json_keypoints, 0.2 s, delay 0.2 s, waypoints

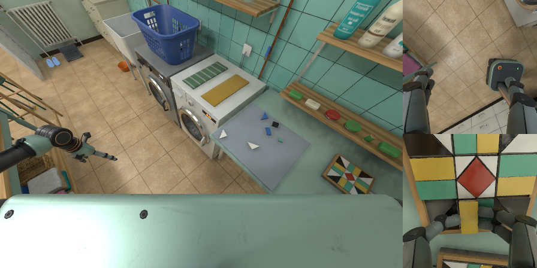R 104 -711 24, 1 3 -100, 55 83 3, 25, tips 0 -23 129, 12 20 131, -12 19 131. L 345 511 158, 0 0 -100, 0 -100 0, 126, tips 0 75 145, 12 -74 147, -12 -74 147. Base. Camera 118 0 801, 50 0 -87, 0 -100 0
{"right": {"points": [102.5, -714.5, 144.0, 91.8, -729.6, 23.3, 116.7, -692.1, 24.8], "thumb": [0.0, -22.7, 129.2], "index": [11.5, 19.7, 131.3], "middle": [-11.5, 19.4, 131.1]}, "left": {"points": [345.3, 511.0, 277.6, 345.0, 437.8, 157.7, 345.1, 583.9, 157.5], "thumb": [0.0, 75.1, 145.4], "index": [11.5, -74.1, 146.5], "middle": [-11.5, -74.1, 146.5]}, "base": [0.0, 0.0, 0.000]}

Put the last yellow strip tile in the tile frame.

{"right": {"points": [102.0, -715.9, 144.8, 96.5, -725.0, 24.3, 112.9, -699.5, 25.4], "thumb": [0.0, -19.6, 128.2], "index": [11.5, 17.6, 129.9], "middle": [-11.5, 17.3, 129.9]}, "left": {"points": [345.4, 511.5, 277.2, 345.2, 438.2, 157.4, 345.3, 584.3, 157.1]}, "base": [-0.1, -0.1, 0.001]}
